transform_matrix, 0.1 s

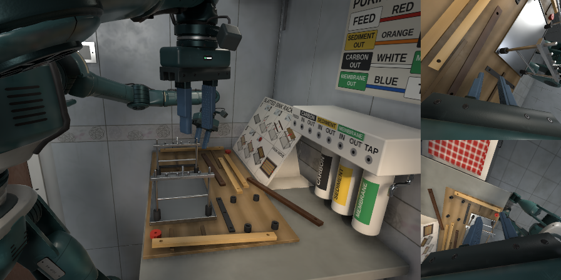R 421 -111 326, 1 0 -100, -78 -63 -1, 38. L 467 444 97, -24 -47 -85, -80 -41 45, 31. Base. Camera 398 -526 432, 11 95 -31, 99 -10 3
right matrix: 0.631 -0.776 0.007 0.421 -0.776 -0.631 0.003 -0.111 0.002 -0.008 -1.000 0.326; gripper: 0.038
left matrix: 0.556 -0.796 -0.239 0.467 -0.783 -0.405 -0.472 0.444 0.279 0.449 -0.849 0.097; gripper: 0.031
base: 0.000 0.000 0.000

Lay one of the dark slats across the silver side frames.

right matrix: 0.630 -0.777 0.006 0.421 -0.777 -0.630 0.004 -0.111 0.001 -0.007 -1.000 0.326
left matrix: 0.455 -0.866 -0.206 0.479 -0.859 -0.366 -0.360 0.450 0.236 0.341 -0.910 0.087
